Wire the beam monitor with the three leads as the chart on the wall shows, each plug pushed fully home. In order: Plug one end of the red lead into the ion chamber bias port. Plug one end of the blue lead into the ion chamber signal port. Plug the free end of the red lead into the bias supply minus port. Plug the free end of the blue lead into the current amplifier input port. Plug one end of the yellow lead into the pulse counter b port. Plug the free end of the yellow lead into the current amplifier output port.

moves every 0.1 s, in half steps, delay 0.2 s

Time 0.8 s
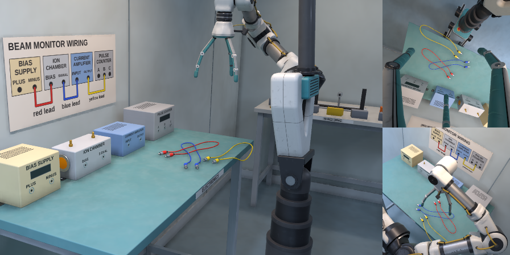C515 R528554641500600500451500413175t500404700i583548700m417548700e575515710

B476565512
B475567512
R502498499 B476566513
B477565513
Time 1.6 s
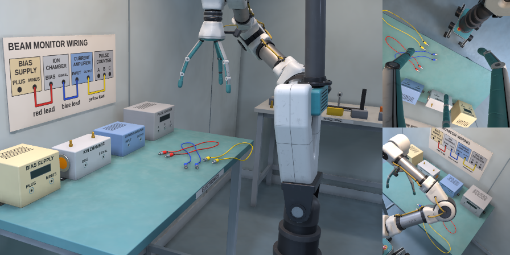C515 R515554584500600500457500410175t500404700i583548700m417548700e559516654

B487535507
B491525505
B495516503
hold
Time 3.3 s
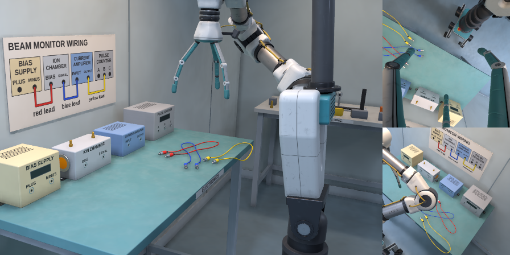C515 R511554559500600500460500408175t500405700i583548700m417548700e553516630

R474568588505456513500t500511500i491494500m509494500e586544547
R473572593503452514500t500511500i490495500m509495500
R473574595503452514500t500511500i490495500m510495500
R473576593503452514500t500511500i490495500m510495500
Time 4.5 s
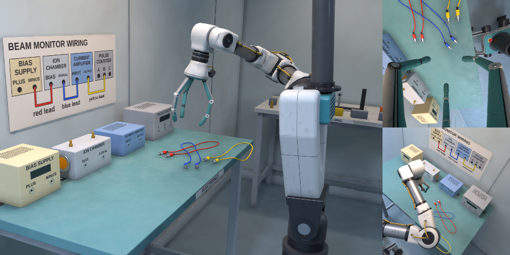C515 R495588601480598494532501405090t500449700i545526700m455526700e587545646

R476578588494454513500t500512500i489494500m511494500
R477578582494454513500t500512500i489494500m511494500
R478578576494456513500t500513500i489494500m511494500
R481578569496460511500t500513500i489494500m511494500
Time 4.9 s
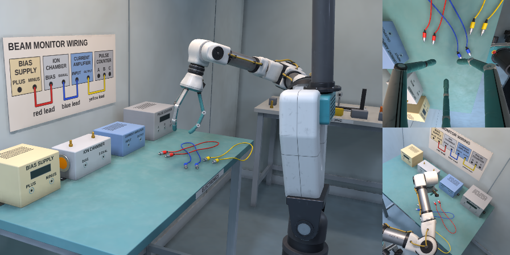C515 R490600615476596485556501417060t500465700i532518700m468518700e595552646

R482580565496468509500t500506500i489494500m511494500
R483578560497476507500t500506500i495497500m505497500
R486558543t500502499
Rt500512497i489494496m511493496
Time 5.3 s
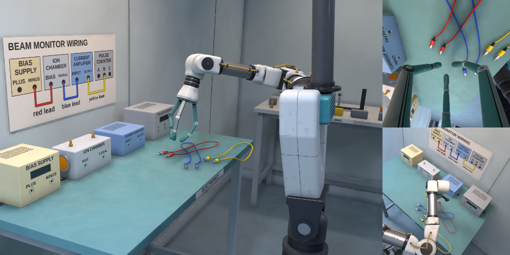C515 R486613626475594475574502432028t500480700i518511700m482511700e597557646

Rt500501500i498499500m502499500
Rt500507498i490494497m510494497
Rt500495502i504502502m495503502
Rt500497501
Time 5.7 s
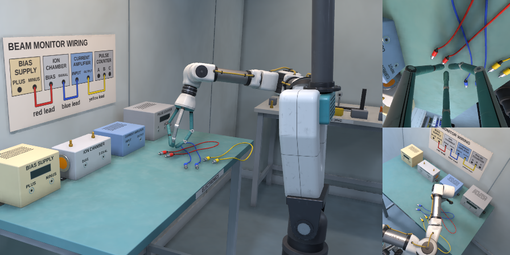C515 R484621632475593473578503437010t500488698i510506698m490505698e596559646

hold
hold
R501494496
R501492494
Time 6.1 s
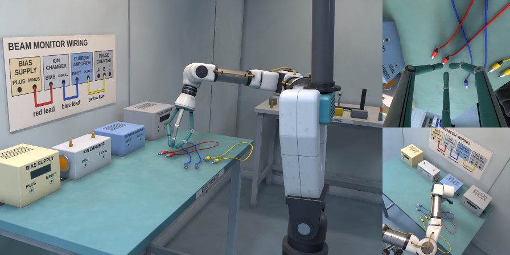C515 R484621632475593473577503437018t500484700i513508700m486508700e596559646

hold
hold
hold
Rt500496500i498499500m501499500
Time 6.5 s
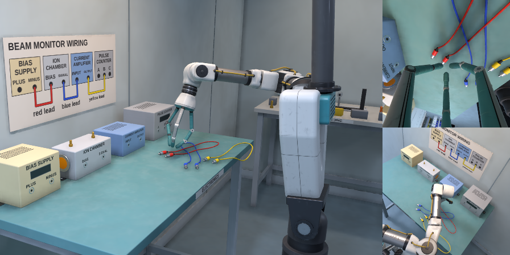C515 R484620631475593473577503437019t500484700i513508700m486508700e596559646

Rt500487500i492495500m509495500
hold
hold
hold
hold
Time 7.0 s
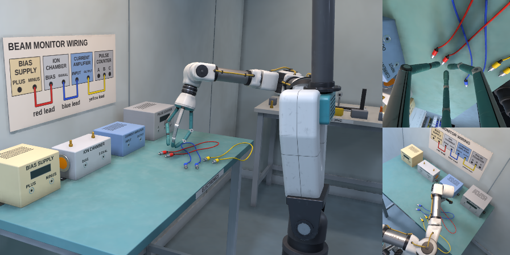C515 R484620631475593473577503437017t500473700i507504700m492504700e596559646

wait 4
R501514496500502500500
R501528494500506500500
R500542492e504506499
R501544494500506500500e504508499
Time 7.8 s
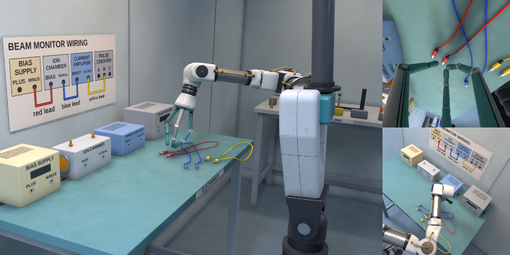C515 R484621631475593473577503436015t500471700i506503700m494503700e596559646

R501538494500504500500e504504499
R501530496
R501522496
R501518496
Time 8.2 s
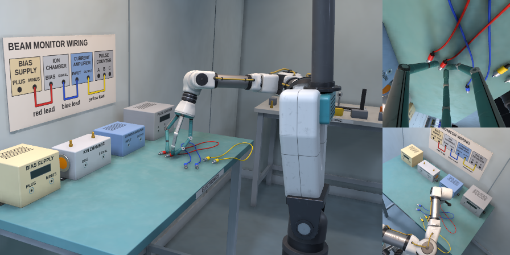C515 R484628631474593474575502434015t500471700i506503700m494503700e596560646

hold
Ri501501501
Ri504502502
Ri506503503
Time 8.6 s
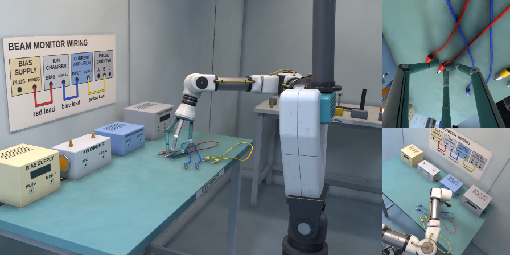C515 R484630631474593474575503434014t500471700i504502698m493503700e597560646

Ri508504504
Ri510505505
Rt500505500i499499501m505498499
hold
Rt500505500
Rt500505500
Rt500505500
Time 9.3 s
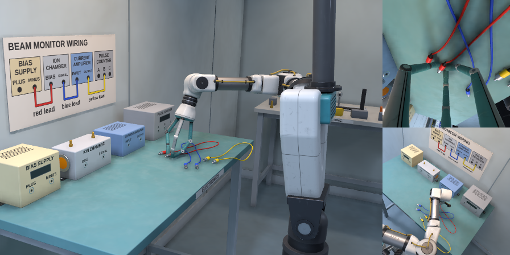C515 R484630631473593474575503434011t500475699i503502699m493503700e597560646

Rt500501500
R501506496t500510497i488493495m516492493
Rt500521492i475485486m529484484
Rt500530488i465480478m539479476
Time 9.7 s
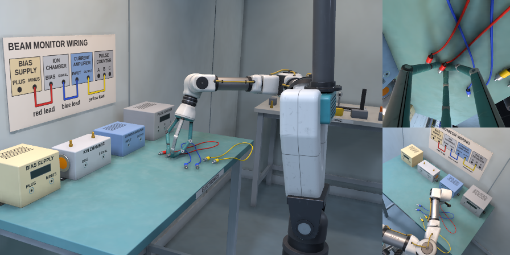C515 R484630631473593474575503434009t500477700i503502699m493503700e597560646

hold
Rt500527490
hold
hold
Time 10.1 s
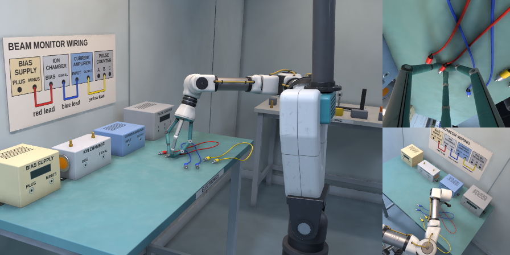C515 R484631631473593474575503434005t500481698i501501698m495501700e597560646

R501496496
R501490496
R501484496
R501476496t500523492i471482483m535482480
R501466496t500517495i477486488m528486486
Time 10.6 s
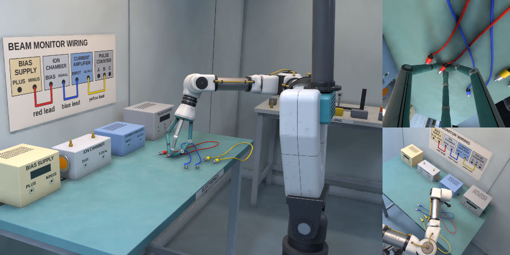C515 R484631631474593474575503434005t500481698i501502698m495501700e596560646

R502458498m528486485
R502450498
R500448500
R500460498
